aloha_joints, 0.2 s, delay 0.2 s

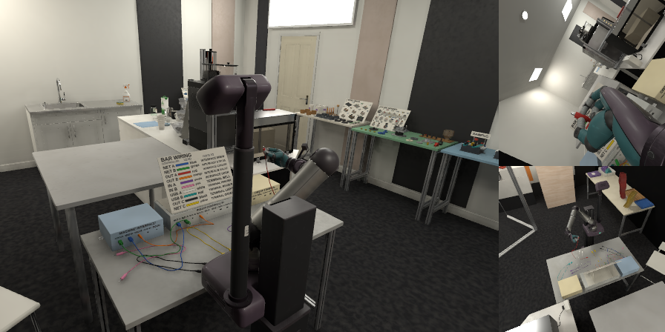R joints 112 43 60 97 72 66 -27, 417 -332 456, 57 80 18, 81 -58 0, 0, tips 18 35 106, 19 56 108, 7 45 63, -10 43 56, -22 42 51. Torso joints 705. Base. Camera -661 619 901, 73 -59 -34, -62 -79 4
[1.961, 0.753, 1.039, 1.690, 1.264, 1.146, -0.466, 0.00, 0.018, 0.035, 0.106, 0.019, 0.056, 0.108, 0.007, 0.045, 0.063, -0.010, 0.043, 0.056, -0.022, 0.042, 0.051, 0.705, 0.000, 0.000, 0.000]

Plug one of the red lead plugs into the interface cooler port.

[1.847, 0.410, 0.834, 1.615, 1.653, 1.204, -0.267, 0.00, 0.020, 0.051, 0.096, 0.022, 0.040, 0.098, 0.007, 0.045, 0.063, -0.011, 0.043, 0.056, -0.021, 0.042, 0.051, 0.704, 0.000, 0.000, 0.000]
